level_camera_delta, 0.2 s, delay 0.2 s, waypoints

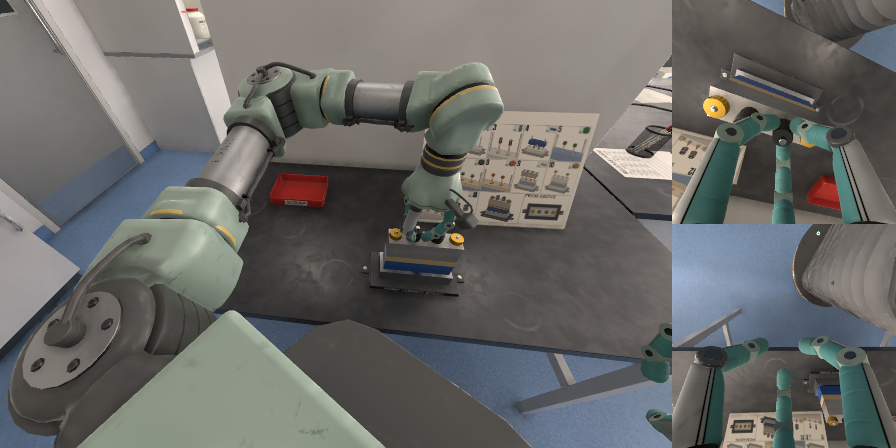R 343 299 39, 0 100 0, -80 0 60, 41, tips 0 -29 146, 24 14 146, -24 14 146. L 159 356 324, 0 100 0, -71 0 -70, 20, tips 0 16 147, 18 -4 147, -17 -11 148. Base. Head 37 46. Camera 1332, 0 72 70, 100 0 0

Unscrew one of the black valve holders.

R500500501500500500501t500500500i500500500m500500500 L500501501500423500482t500490496i486502494m512508493 B500500500 E500500
